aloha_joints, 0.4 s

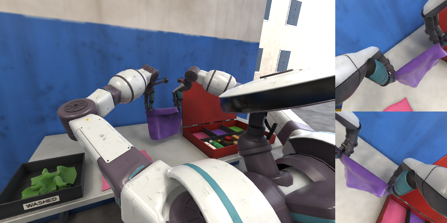R joints 139 39 -82 83 78 -80 39, 899 -172 1088, -5 2 -100, 99 11 -5, 0, tips 21 48 154, 27 68 155, 4 62 155. L joints 137 27 -79 81 72 -84 48, 898 35 1088, -5 -1 -100, -99 10 5, 2, tips 22 -44 154, 31 -67 155, 6 -66 155. Torso joints 279. Base. Camera -59 343 1361, 87 -40 -28, -41 -91 2
[2.395, 0.471, -1.372, 1.409, 1.264, -1.470, 0.834, 0.02, 0.022, -0.044, 0.154, 0.031, -0.067, 0.155, 0.006, -0.066, 0.155, 2.431, 0.687, -1.431, 1.456, 1.363, -1.390, 0.680, 0.00, 0.021, 0.048, 0.154, 0.027, 0.068, 0.155, 0.004, 0.062, 0.155, 0.279, 0.000, 0.000, 0.000]

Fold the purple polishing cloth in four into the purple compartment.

[2.389, 0.492, -1.371, 1.396, 1.267, -1.458, 0.802, 0.00, 0.023, -0.061, 0.148, 0.029, -0.057, 0.151, 0.007, -0.061, 0.152, 2.424, 0.651, -1.431, 1.431, 1.351, -1.387, 0.691, 0.00, 0.025, 0.077, 0.142, 0.029, 0.048, 0.147, 0.006, 0.052, 0.150, 0.278, 0.000, 0.000, 0.000]
